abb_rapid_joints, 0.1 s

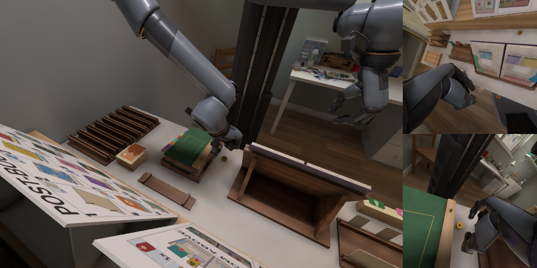R joints 26 65 -85 112 86 -38 -86, 236 -183 73, 0 1 -100, -52 85 0, 19, tips 17 22 108, 26 71 109, 6 44 75, -13 40 67. L joints -1 27 -52 134 3 -113 76, 307 86 271, -44 -8 -90, -83 -34 44, 10, tips 17 -33 124, 25 -60 124, 6 -61 125, -14 -61 121. Torso joints 930. Base. Camera 676 -337 513, -76 12 -64, 9 99 8
T_ROB_R: MoveAbsJ [25.5,64.8,-85.0,112.4,85.8,-37.8,-85.6], vmax, fine, tool0;
T_ROB_R: g_MoveTo 19.1;
T_ROB_R: Set_thumb [17.1,21.6,107.7];
T_ROB_R: Set_index [26.1,70.5,109.2];
T_ROB_R: Set_middle [5.6,43.8,74.8];
T_ROB_R: Set_ring [-13.1,40.2,66.6];
T_ROB_L: MoveAbsJ [-1.4,26.5,-52.2,134.2,3.2,-113.4,75.9], vmax, fine, tool0;
T_ROB_L: g_MoveTo 10.3;
T_ROB_L: Set_thumb [16.6,-33.3,123.8];
T_ROB_L: Set_index [24.7,-59.8,124.4];
T_ROB_L: Set_middle [5.6,-60.6,124.8];
T_ROB_L: Set_ring [-13.8,-61.0,121.2];
Set_torso [930.2];
Set_base [0.0,0.0,0.0];

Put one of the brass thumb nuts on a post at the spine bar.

T_ROB_R: MoveAbsJ [26.1,59.9,-87.5,109.8,82.5,-40.6,-88.1], vmax, fine, tool0;
T_ROB_R: g_MoveTo 19.2;
T_ROB_R: Set_thumb [17.0,21.4,107.7];
T_ROB_R: Set_index [25.8,70.7,109.2];
T_ROB_R: Set_middle [5.6,43.8,75.3];
T_ROB_R: Set_ring [-13.1,40.2,66.7];
T_ROB_L: MoveAbsJ [-1.4,26.5,-52.2,134.1,3.2,-113.4,75.9], vmax, fine, tool0;
T_ROB_L: g_MoveTo 10.6;
T_ROB_L: Set_thumb [16.3,-33.4,123.6];
T_ROB_L: Set_index [24.3,-60.0,124.4];
T_ROB_L: Set_middle [5.6,-59.8,124.1];
T_ROB_L: Set_ring [-13.4,-60.9,121.2];
